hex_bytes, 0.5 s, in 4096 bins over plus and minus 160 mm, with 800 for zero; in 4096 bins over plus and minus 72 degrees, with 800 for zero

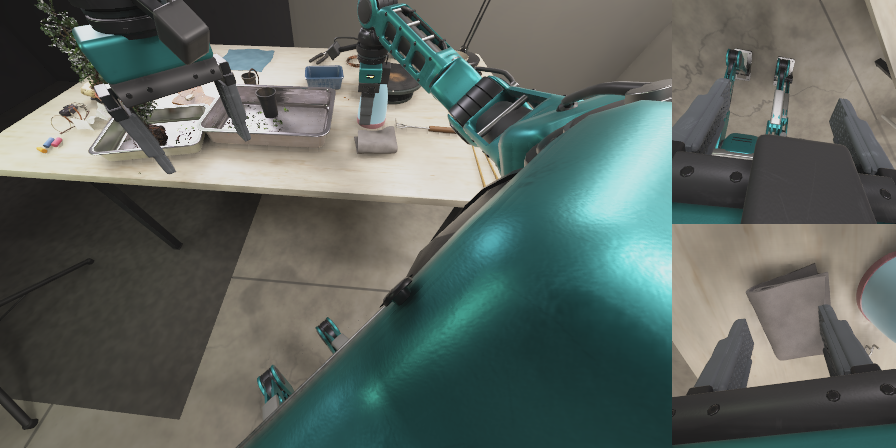R 80 331 591, 0 100 0, 10 0 100, 60. L -174 186 256, 0 100 0, 77 0 64, 94. Camera 441, 0 83 56, 100 0 0

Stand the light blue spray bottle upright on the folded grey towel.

79F8AB7B97688F091B3D78007FF800800800800000
